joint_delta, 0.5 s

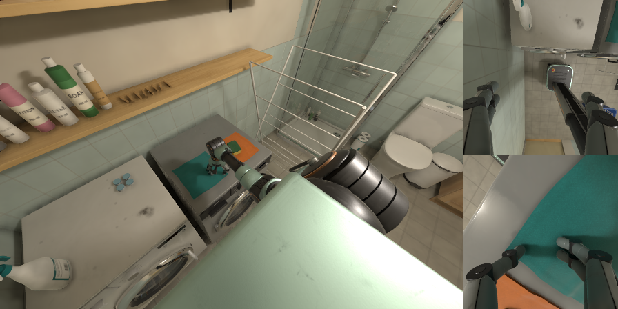R joints 19 11 70 11 -87 -47, 520 -324 18, 3 1 -100, 72 69 3, 49, tips 0 -33 145, 12 33 147, -12 33 146. L joints 17 135 134 -45 75 -60, 312 328 506, 0 0 -100, 0 -100 0, 126, tips 0 75 145, 12 -74 147, -12 -74 147. Torso joints 877. Camera 106 -50 784, 46 -43 -77, -68 -74 0

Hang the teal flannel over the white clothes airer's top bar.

R501500490502508498491t500504500i500495500m500495500 L494510497507493493500
